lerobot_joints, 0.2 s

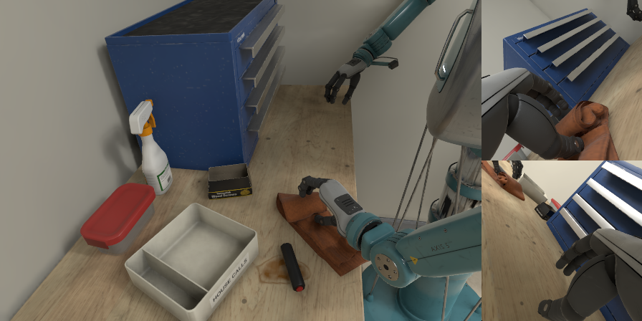R joints 65 49 -108 100 2 4 58, 405 -94 62, 15 36 -92, 36 85 39, 51, tips 15 14 124, 21 79 125, 4 79 125. L joints -40 66 -20 95 44 48 -2, 282 372 42, 65 -27 -71, -62 36 -70, 44, tips 15 -17 125, 21 -76 125, 4 -76 126. Torso joints 467. Base. Camera 95 837 512, 51 -64 -57, -82 -57 -9
{"right_j1.pos": 65.1, "right_j2.pos": 48.8, "right_j3.pos": -107.7, "right_j4.pos": 100.4, "right_j5.pos": 1.5, "right_j6.pos": 3.9, "right_j7.pos": 58.1, "right_grip.pos": 53, "right_thumb_x.pos": 15.2, "right_thumb_y.pos": 13.8, "right_thumb_z.pos": 123.9, "right_index_x.pos": 20.8, "right_index_y.pos": 79.4, "right_index_z.pos": 125.4, "right_middle_x.pos": 4.0, "right_middle_y.pos": 79.3, "right_middle_z.pos": 125.5, "left_j1.pos": -40.0, "left_j2.pos": 66.0, "left_j3.pos": -20.4, "left_j4.pos": 94.9, "left_j5.pos": 43.6, "left_j6.pos": 48.4, "left_j7.pos": -1.8, "left_grip.pos": 46, "left_thumb_x.pos": 15.3, "left_thumb_y.pos": -17.1, "left_thumb_z.pos": 124.7, "left_index_x.pos": 20.9, "left_index_y.pos": -76.1, "left_index_z.pos": 125.3, "left_middle_x.pos": 4.3, "left_middle_y.pos": -75.9, "left_middle_z.pos": 125.5, "t1.pos": 466.6, "forward.pos": 0.0, "left.pos": 0.0, "turn_left.pos": 0.0}

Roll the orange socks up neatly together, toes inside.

{"right_j1.pos": 65.1, "right_j2.pos": 48.8, "right_j3.pos": -107.7, "right_j4.pos": 100.4, "right_j5.pos": 1.6, "right_j6.pos": 3.9, "right_j7.pos": 58.1, "right_grip.pos": 53, "right_thumb_x.pos": 15.3, "right_thumb_y.pos": 13.1, "right_thumb_z.pos": 123.9, "right_index_x.pos": 20.7, "right_index_y.pos": 79.3, "right_index_z.pos": 126.1, "right_middle_x.pos": 3.9, "right_middle_y.pos": 79.5, "right_middle_z.pos": 125.5, "left_j1.pos": -42.4, "left_j2.pos": 68.6, "left_j3.pos": -18.4, "left_j4.pos": 97.9, "left_j5.pos": 45.8, "left_j6.pos": 46.3, "left_j7.pos": -2.8, "left_grip.pos": 66, "left_thumb_x.pos": 15.3, "left_thumb_y.pos": -5.5, "left_thumb_z.pos": 124.7, "left_index_x.pos": 21.0, "left_index_y.pos": -87.9, "left_index_z.pos": 125.3, "left_middle_x.pos": 4.3, "left_middle_y.pos": -88.2, "left_middle_z.pos": 125.6, "t1.pos": 466.6, "forward.pos": 0.1, "left.pos": 0.1, "turn_left.pos": 0.0}
